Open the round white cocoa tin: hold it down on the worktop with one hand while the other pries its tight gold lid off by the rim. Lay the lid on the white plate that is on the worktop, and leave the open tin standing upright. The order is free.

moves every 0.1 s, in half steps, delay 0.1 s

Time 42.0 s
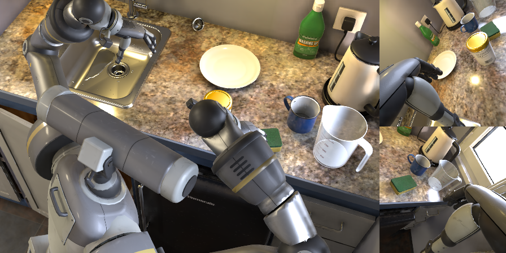C553 R535722402501600500589499545081t513490603i518589604m503590605r489590602l476588586e559705332 L471720473499600501411500454081t513510603i518411604m503410605r489410602l476412586e403733489

hold
Rt500499500i500502500
Rt500493497i500508496m500505498r500502499
Rt499487493i500511494m500512494r500508496l500504497
Rt500483489i500518489m500516490r500512493l499510493
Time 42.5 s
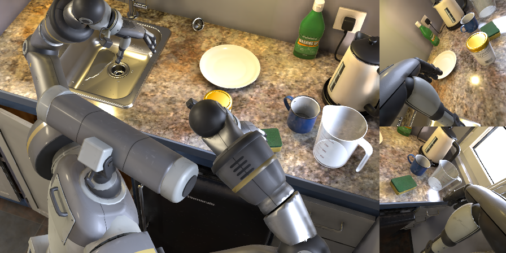C553 R535722402501600500589499545081t512488603i518590604m503590605r489590602l476588586e559705332 L471720473499600501411500454081t513510603i518411604m503410605r489410602l476412586e403733489

Rt499485489i500516489m500516488r500518487l498515486
Rt499491492i500513491
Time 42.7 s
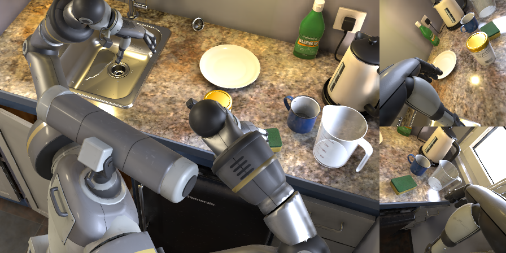C553 R535722402501600500589499545081t512478597i518597601m503600600r489597599l477590584e559705332 L471720473499600501411500454081t513510603i518411604m503410605r489410602l476412586e403733489

Ri500509492m500506494
Ri500506494r500504497
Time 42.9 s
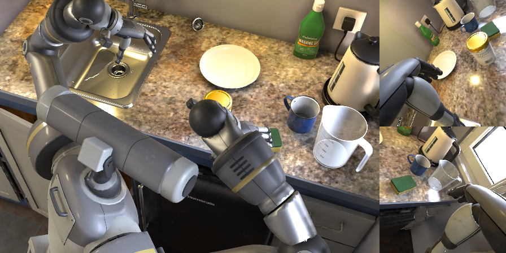C553 R535722402501600500589499545081t512470591i517605596m503608593r489607591l475599576e559705332 L471720473499600501411500454081t513510603i518411604m503410605r489410602l476412586e403733489

Rt500499499i500505495m500501499
Rt502499499i500504495l499503497
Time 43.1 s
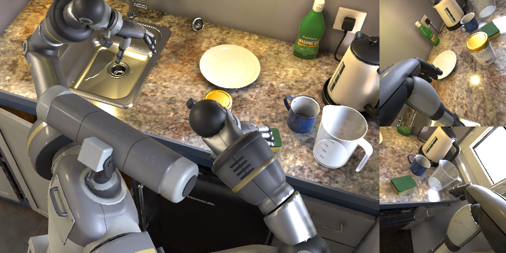C553 R535722402501600500589499545081t511469590i517609593m503610591r489610588l475601574e559705332 L471720473499600501411500454081t513510603i518411604m503410605r489410602l476412586e403733489

Ri501504495 Lt500501500i500499500
R500500500i501503495l499503496 L500500500t500505498i500494497m500497498r500499499
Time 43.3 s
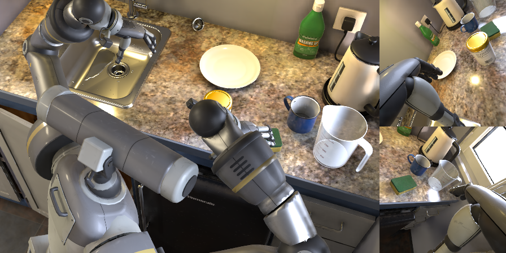C553 R535722402501600500589499545081t512469589i517610593m503611591r489611588l475602573e559705332 L471720473499600501411500454081t513510603i518411604m503410605r489410602l476412586e403733489

Rl500502497 Lt498512493i500487493m500490494r500493497l500497498
Ri500501497 Lt499517490i500482489m500486492r500486492l499491493
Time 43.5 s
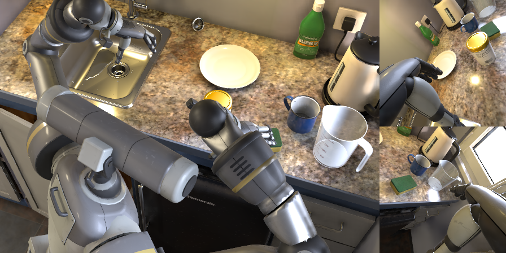C553 R535722402501600500589499545081t513469589i518611591m503611591r489611588l474604572e559705332 L471720473499600501411500454081t513513602i518410604m503409604r489410602l476412586e403733489

Ri500499500l500502497 Lt499516488i500483488m500485490r500484489l499488490
Lt501511491l498487488
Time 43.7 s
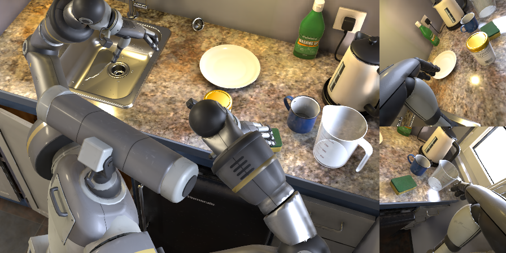C553 R535722402501600500589499545081t513469589i518612588m503611591r489611588l475603572e559705332 L471720473499600501411500454081t511524596i518400599m503400599r489401597l476408583e403733489

Li500493493m500492493r500494495
Rl499502497 Li500497496r500495496
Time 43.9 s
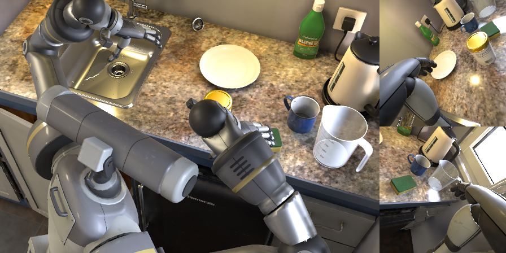C553 R535722402501600500589499545081t513469589i518611590m503611591r489611588l475603572e559705332 L471720473499600501411500454081t512530590i518392593m503393594r489393591l475400576e403733489

Lr500496497l499497496
L502500501l499497496
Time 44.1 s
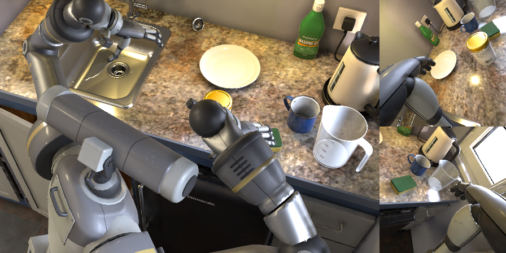C553 R535722402501600500589499545081t513469589i518610590m503611591r489611588l475603572e559705332 L471720473499600501411500454081t512531590i518390590m503390591r489391590l475398573e403733489

R499502502502500501500e499494493 L504500500
R500504504505500502500e497490488 L510500498t499500500
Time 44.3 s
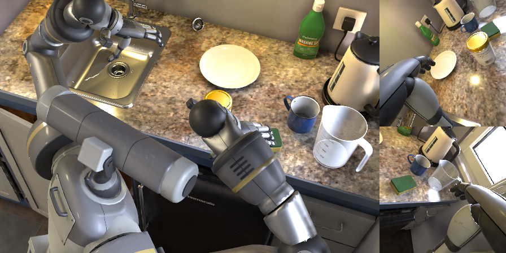C553 R535722402501600500589499545081t513469589i518610590m503611591r489611588l475603572e559705332 L471720473499600501411500454081t512531589i518390590m503390591r489389588l474397573e403733489

R501504507507500503500e499494488 L514500498
R500508511508500506500e500500489 L519500497t500499500i500501501m500501501r500501500l500499499
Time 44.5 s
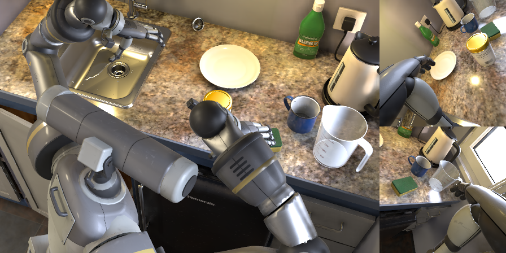C553 R535722403500600503589499545081t513469589i518610590m503611591r489611588l475604572e559704330 L472720473499600501411500454081t512531589i518390590m503390591r489389588l474396572e402732489

R501512513512500508500e502504486 L524502495
R501514513515500507500e502504481 L527502493t501499500m500500501r500501501
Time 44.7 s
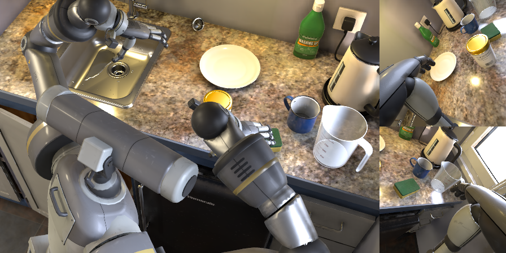C553 R535723405497600506589500545081t513469589i518610590m503611591r489611588l475604572e559704329 L475720473499600501411500454081t512531590i518391590m503390591r489390588l474396571e402730489

R502516516518500508500e502502477 L532502492t501496503i500502501m500501500
R502516521519500511500e503508477 L536502492t500499501i500501500m501500500r500501501l500501501
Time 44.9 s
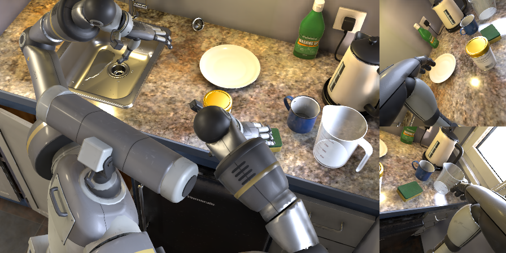C553 R535725406495599512589499545081t513469589i518610590m503611591r489611588l474604572e559705327 L478720472499600501411500454081t513530589i518391591m503390592r489390588l474395571e402726489

R501520522521500512500e506522483 L541504492t500497503i500502502m500502501r500501501
R500522524524498511500 L543506493t500501500i500499500m500500501
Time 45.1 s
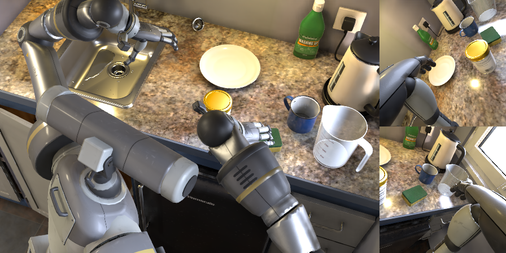C553 R535727409490598520589500545081t513469589i518610590m503611591r489611588l474604571e560705325 L482720471499600501411499454081t513529591i518392591m504391592r489390589l474396571e402722488

R502522525526498511500 L543508491t500499501i500499500r500501501
R504524526525500513500 L543510491t500492505i500504502m500503501r500502502l501501501
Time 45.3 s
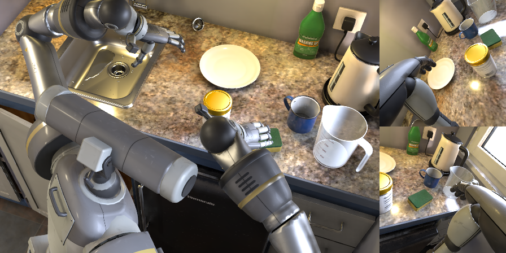C553 R535729412486595529589499546081t513469589i518610590m503611591r489611588l474604571e560709324 L487721470499600501411500454081t513528592i518392592m503391592r489391589l474397572e402716488

R501526527527500514500 L545508492t500499501i500502502m500502502
R500526529528500515500 L545508492t500496502i500504502m500502501r500502502l501501502
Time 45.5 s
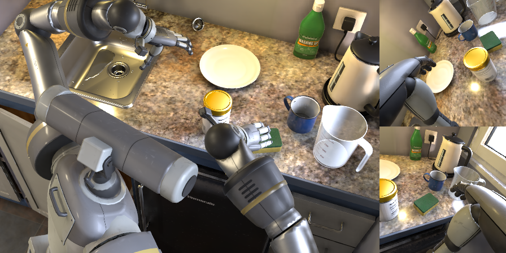C553 R535732416481591538589500546081t513469589i518610590m503611591r489611588l474604571e562714322 L492722469499600501411499454081t513525594i518394592m503392593r489392590l475397572e403710487

R500526529528500515500 L543508491t500504497i500499500l500499499
R502530529530500516500 L543510493t500501500i500501500r500502501l500501502
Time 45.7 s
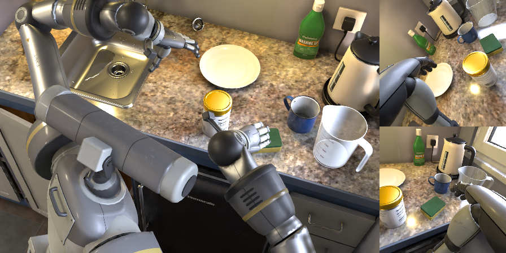C553 R535735419476585547589500546081t513469589i518610590m503611591r489611588l474604571e562720321 L497723468499600501411499454081t513525594i518395594m503393594r489393591l475397573e405704486

R501530531530500516500 L540510494t500496503i500504502m500502501
R501528531530500516500 L539510491t500502499i500501501m500500501r500502501l500500501
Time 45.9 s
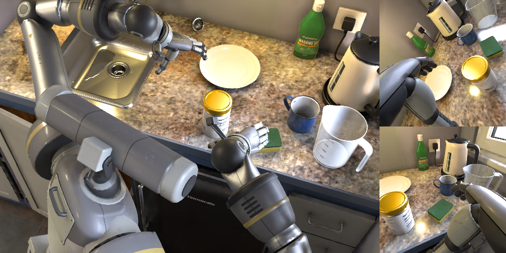C553 R535738423471577556589501546081t513469589i518610590m503611591r489611588l474604571e563726320 L502724468499600501411499454081t513526593i518395593m503393594r489394592l475397573e408699485

R501528531530498516500 L539512491t500499501i500501502m500503503l501502502
R501530531530498516500 L538512493t500496503i500501501m500501501r500502502l501502502
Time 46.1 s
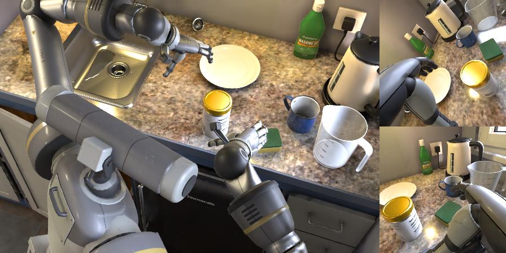C553 R535741427466568565589501546081t513469589i518610590m503611591r489611588l474605571e563733319 L506725467499600501411499454081t513525595i517397595m503394595r490395592l475398574e411695484

R501530531530500516500 L537514495t500501499i500500501r500500501
R501530531530500516500 L535514496t500499501i500502501m500503502r500502502l500501501
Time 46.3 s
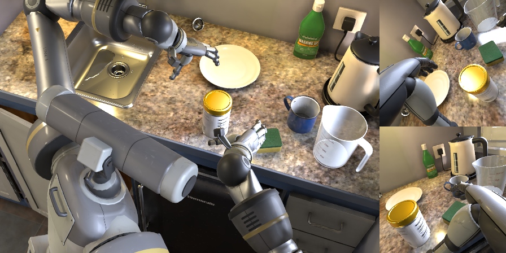C553 R535744430462558572588501547081t513469589i518610590m503611591r489611588l474605571e562741319 L510727466499600501411500454081t513523596i517397596m503395596r490396593l476401577e414691483

R501530531528500515500 L533516495t500497501i500503502m500502501
R500528530527500514500 L531516494t500502499i500503502m500500501r500502501
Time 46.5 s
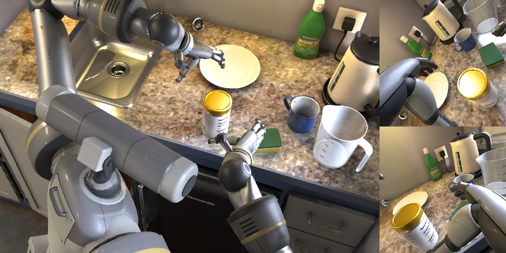C553 R535747434458547577588501547081t513469589i518610590m503611591r489611588l474605571e560749319 L514729465499600501411500454081t513524595i517397596m503397596r490396594l476402577e418688483

R500526529527500514500e479564508 L527516494t500499501i500501501m500502502r500502501
R500524529526500511500e476562509 L524516495t500498501i500502501m500501501l500501500
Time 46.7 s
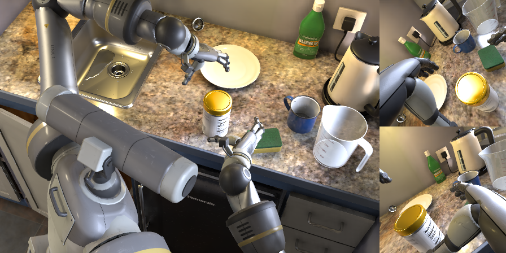C553 R534749438456537582588501547081t513469589i518610590m503611591r489611588l474605570e558756319 L518730465499600501411500454081t513523596i517400597m503397597r490398595l476402578e421686482

R499524526524500511500e470570513 L522516495t500488505i500506502m500505501
R498522525523500512500e460578515 L520516496t500499500i500501500m500502501r500501501
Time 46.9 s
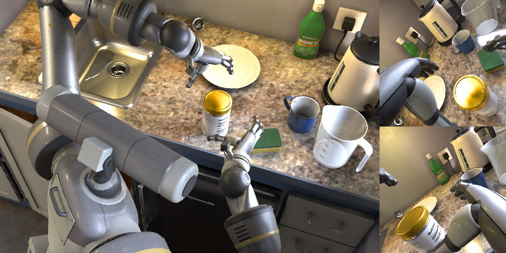C553 R534751441454527585588500548081t513469589i518610590m503611591r489611588l474605570e556763320 L520732464499600501411500454081t513522597i517400598m503398598r490398595l477403579e424685482

R500522524521500512500e453578516 L517514497t500499500i500500501r500501501
R499520522518500508500e452570518 L513512499t500496502i500502501m500501501r500501501l499499499
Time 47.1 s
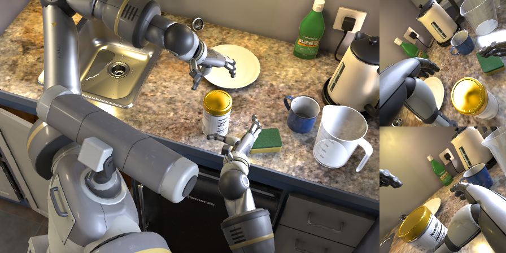C553 R534754444453518586588501548081t513469589i518610590m503611591r489611588l474605570e551772322 L523734464499600501411500454081t513518598i517403598m504400599r490399596l477405580e427684482

R498518519516500509500e455562517 L512512499t500502500i500499500m500501501
R502514516514500508500e458552516 L512510499r500501500l499498498
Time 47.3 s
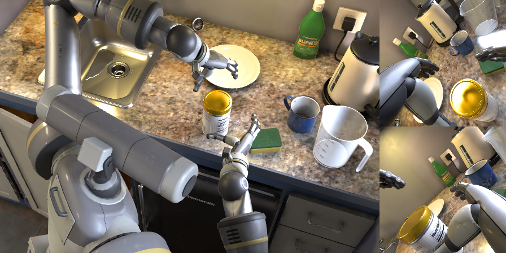C553 R534756446452511587588500548081t513469589i518610590m503611591r489611588l474605570e546779324 L524735464499600501411500454081t513517599i517403599m504400599r490399596l477405581e428683482

R501510512513500506500e464540512 L507508499
R499508508509500504500e472528509 L503506497t500501499i501500500r500501500
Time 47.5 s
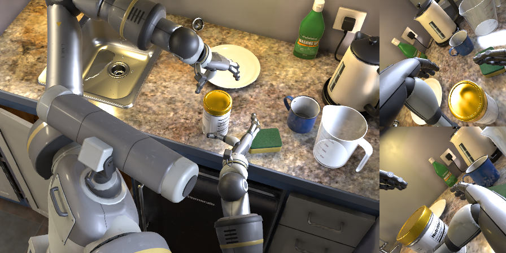C553 R534757448452505588588500548081t513469589i518610590m503611591r489611588l474605570e542785326 L525736464499600501411500454081t513519598i517401598m504401600r490400596l477406581e430683481

R499506506505502502500e479520508 L503504499i500501500
R500504504e486514507
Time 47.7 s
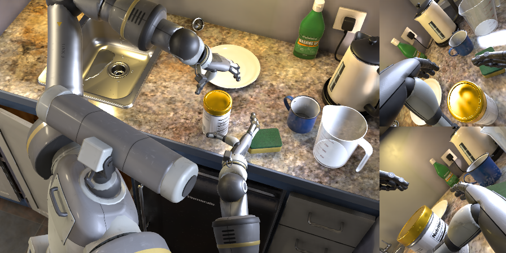C553 R534758448452502588588500548081t513469589i518610590m503611591r489611588l474605570e539788327 L525737463499600501411500454081t513520598i518401598m504401600r490401596l477406581e431683481

R501502503502500501500e494508504
Re497502501
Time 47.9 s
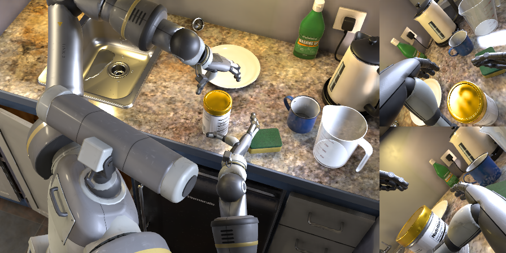C553 R534758449453501588588500547081t513469589i518610590m503611591r489611588l474605570e537790327 L526737463499600501411500454081t513519598i517402598m504401600r490401596l477405581e431683481

L501500498
hold
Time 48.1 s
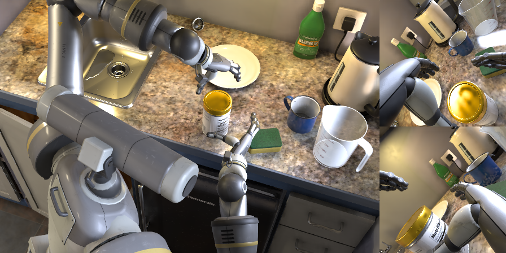C553 R534758449452500588588500548081t513469589i518610590m503611591r489611588l474605570e537790327 L526737463499600501411500454081t513519598i517402598m504401600r490401596l477405581e431683481

R497500501t500501501i500499501m500499501r500499500
R496502505
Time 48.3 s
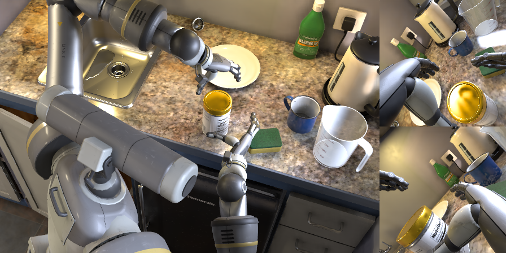C553 R534758449452500588588500548081t513469589i518610590m503611591r489611588l474605570e537790327 L526737463499600501411500454081t513519598i517402598m504401600r490401596l477405581e431682481

R494504508t500502502i500499501r500498502l501499501e485512513
R489506515t500504503i500496502m500499501r500498502e478518519
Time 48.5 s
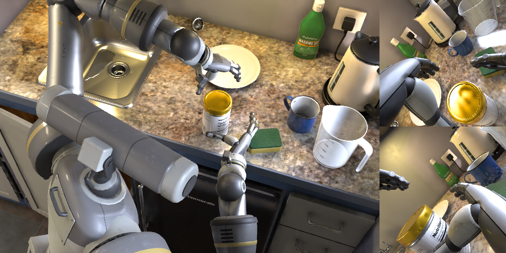C553 R534758449452500588588500548081t513469590i518610591m503610591r489610588l474605570e536790328 L526737463499600501411500454081t513519598i517402598m504401600r490401596l477405580e431682481

R487506520t499500500i500497502r500500501l501499502e475520526
R487508525t500503503i500496503m500496504r500497502l500499501e471522531
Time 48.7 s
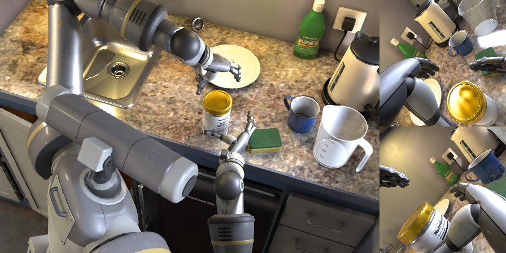C553 R532759451452500588588500548081t513471591i518608592m503609592r489609590l475603573e534792330 L526737463499600501411500454081t513519598i517402598m504401600r490401596l477405580e431682481

R484512526t500503503m500498501r500494504l501497503e469520530
R483512528t500499499i500500501r500498501l500499501e474514528
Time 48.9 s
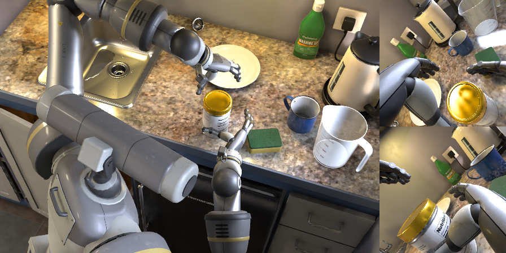C553 R531760454452500588588500548081t513472592i518606593m503608594r489608590l475602573e531795333 L526737463499600501411500454081t513519598i517402598m504401600r490401596l477405580e431683481

R484510526t500501501i500497502m500497502r500497502l501497503e479512528
R485514524t500502502i500494504m500496504r500496503l501497503e476514524 Ll500499499
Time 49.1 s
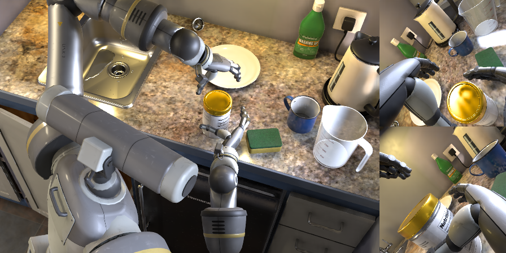C553 R529761457452500588588500548081t513472593i518606594m503607593r489605592l475601575e528796336 L526737463499600501411500454081t513519598i517402598m504401600r490401596l476405580e431682481

R488514521i500493505e472514523
R490510517t500504503m500495504r500496503l500497503e476510520
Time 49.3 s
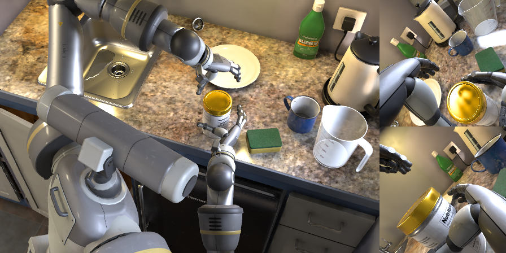C553 R527763460452500588588500548081t513474594i518602596m503604596r489603594l476599577e525798339 L526737463499600501411500454081t513519598i517402598m504401600r490401596l477405580e431683481

R492508514t500504502i500496503m500494504r500496503l500497503e482508516
R495508511i500498501
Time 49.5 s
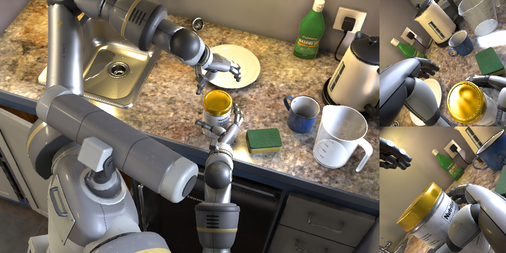C553 R526764461452500588588500548081t513476596i518599599m503602598r490601595l476597578e522799341 L526737463499600501411500454081t513519598i517402598m504401600r490401596l477405581e431683481

R497506507t500503502
Rt500503502
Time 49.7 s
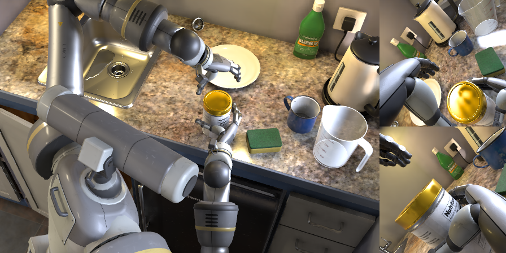C553 R526764463452500588588500548081t513478597i518597600m503598601r490599597l476596580e521800343 L526737463499600501411500454081t513519598i517402598m504401600r490401596l477405580e431683481

Rt500504502i500497502m500498501
R500500500t500499499i500499501r500499501
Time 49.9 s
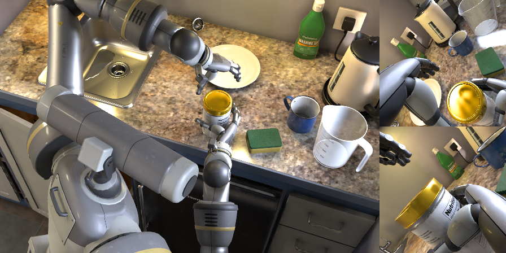C553 R525764463452500588588500548081t513480598i518597599m503598601r490598597l476595580e521800343 L526737463499600501411500454081t513519598i517402598m504401600r490401596l477405580e431683481

Rt500502501i500496502m500495502r500496503l500497502
Rt500503502i500494503m500495503r500495503l500496503
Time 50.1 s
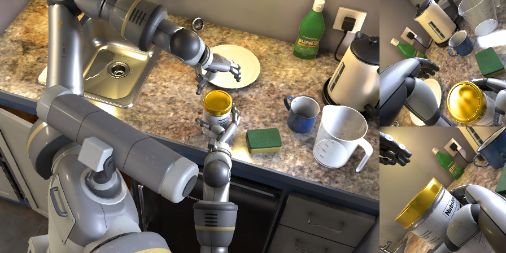C553 R526765463452500588588500548081t513481598i518596601m503596602r490598598l476595580e521800343 L526737463499600501411500454081t513519598i517402598m504401600r490401596l477405580e431683481

Rm500495503r500494503l500496503
Ri500496503m500496503r500494503l500495503
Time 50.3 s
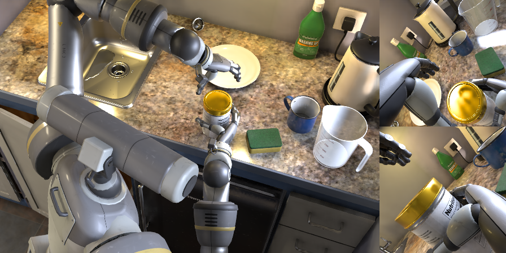C553 R525765463452500588588500548081t513483600i518592602m503593603r490594600l476592583e521800343 L526737463499600501411500454081t513519598i517402598m504401600r490401596l477405580e431683481

Rt500503502i500496502m500495501r500495502l500496503
Rt500505503i500496502m500494501r500495501l500496503
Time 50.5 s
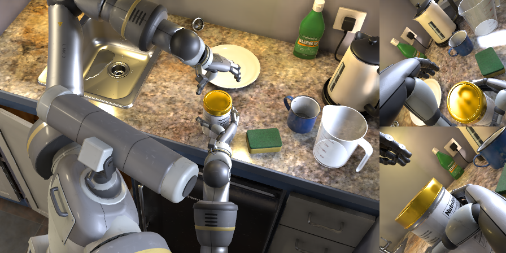C553 R526765463452500588588500548081t513484601i518591603m503591605r490591602l476589584e521800343 L526737463499600501411500454081t513519598i517402598m504401600r490401596l477405580e431683481

Rt500506503i500499500m500495500r500495500
Rt500507502m500495500r500495500l500497502
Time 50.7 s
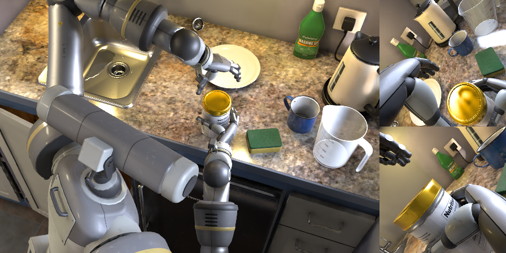C553 R526765463452500588588500548081t513487602i518588604m503587605r490588602l476588586e521800343 L526737463499600501411500454081t513519598i517402598m504401600r490401596l477405580e431683481

Rt500506502i500502499m500495500r500495500l500497502
Rt500501500i500502499m500495500r500495500l500496502
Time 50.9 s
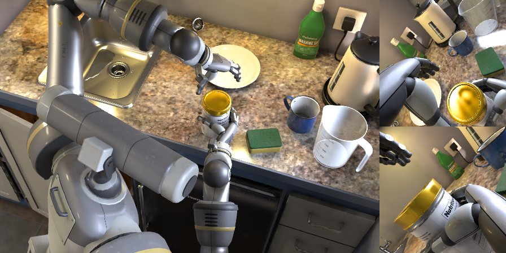C553 R525764463452500588588500548081t513490603i518589604m503584605r490585602l476586587e521800343 L526737463499600501411500454081t513519598i517402598m504401600r490401596l477404580e431683481

Rt500503501m500499500r499500500
Rt500516503i500494502m500496500r500498500
Rt500532503i500486503m500493500r500496501l500502499
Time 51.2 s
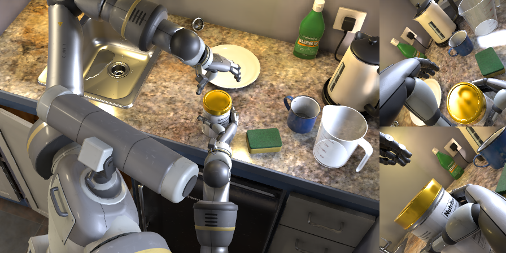C553 R526764463452500588588500548081t513490603i518590603m503583605r490583602l476583588e521800343 L526737463499600501411500454081t513519598i517402598m504401600r490401596l477404580e431683481

Rt500541500i499480504m500488500r501494501l500504498
Rt500535500m500486500r501492501l500502499
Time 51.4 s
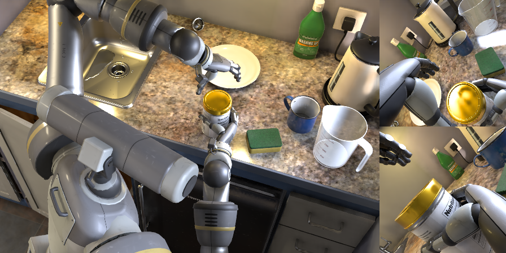C553 R525764463452500588588500548075t513497605i518587605m503583605r489584602l476584588e521800343 L526737463499600501411500454081t513519598i517402598m504401600r490401596l477404580e431683481

Rt500537497i499481504m500482499l500499500
Rl500499501
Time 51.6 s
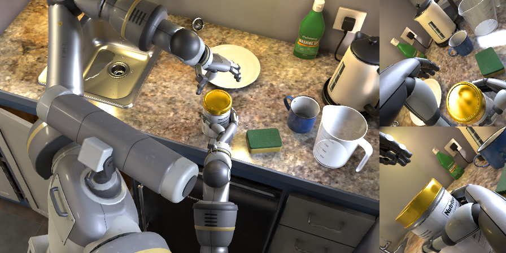C553 R525764463452500588588500548073t513499606i517586605m503583605r490584602l476586587e521800343 L526737463499600501411500454081t513519598i517402598m504401600r490401596l477404580e431683481

Ri500480504r500492501l500501499
Ri500478504m500485499l500503498
